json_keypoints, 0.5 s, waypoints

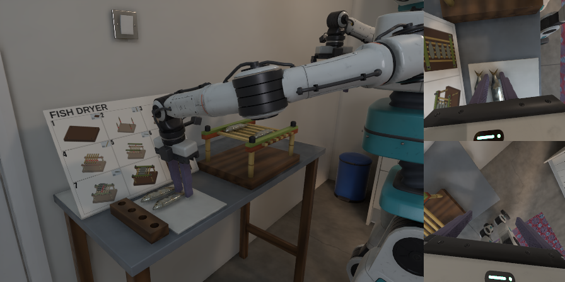R 339 -273 263, 0 0 -100, -77 -64 0, 128. L 531 385 20, 0 -17 -98, -100 3 0, 32. Base. Camera 6 910 412, 59 -74 -31, -78 -62 0
{"right": {"points": [338.7, -272.9, 383.1, 395.7, -225.0, 263.4, 282.2, -320.1, 262.9]}, "left": {"points": [531.0, 405.4, 138.0, 504.6, 385.3, 19.8, 556.5, 383.8, 19.9]}, "base": [0.0, 0.0, 0.000]}

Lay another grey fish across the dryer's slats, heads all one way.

{"right": {"points": [339.2, -272.6, 382.8, 396.1, -224.8, 263.0, 282.7, -319.8, 262.7]}, "left": {"points": [531.0, 405.4, 135.2, 506.6, 385.9, 16.9, 553.5, 384.6, 16.8]}, "base": [0.0, -0.1, 0.000]}
